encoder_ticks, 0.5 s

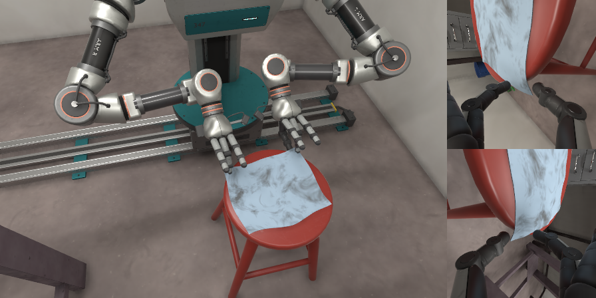R joints 56 35 -101 131 -1 -92 94, 518 -90 460, 77 8 -64, 63 7 77, 34, tips 0 -27 145, 23 103 129, 0 25 146, -23 103 129. L joints 59 32 -107 134 1 -106 108, 491 117 459, 76 9 -64, -64 -7 -77, 32, tips 0 26 145, 23 -103 129, 0 -24 147, -23 -103 129. Torso joints 266. Base. Camera 936 -194 1135, -58 13 -81, 22 98 0
2682,2441,902,3539,2033,1006,3123,34,0,-27,145,23,103,129,0,25,146,-23,103,129,2715,2411,835,3572,2061,844,3282,32,0,26,145,23,-103,129,0,-24,147,-23,-103,129,266,0,0,2048

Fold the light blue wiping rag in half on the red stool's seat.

2682,2441,901,3539,2032,1006,3123,16,0,-17,145,23,103,128,0,16,146,-23,103,128,2715,2411,835,3572,2061,844,3283,12,0,14,145,23,-103,129,0,-14,147,-23,-103,129,266,0,0,2048
